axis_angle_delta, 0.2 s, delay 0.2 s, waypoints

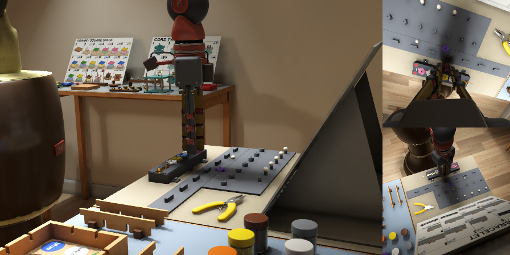R 552 -160 63, 1 0 -100, -2 -100 0, 21. Camera 636 -1063 287, -9 97 -21, 100 9 -2

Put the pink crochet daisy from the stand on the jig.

position: -2.2 -1.7 0.4; rotation: 0.00 0.01 1.00 31.0; gripper: 0.0
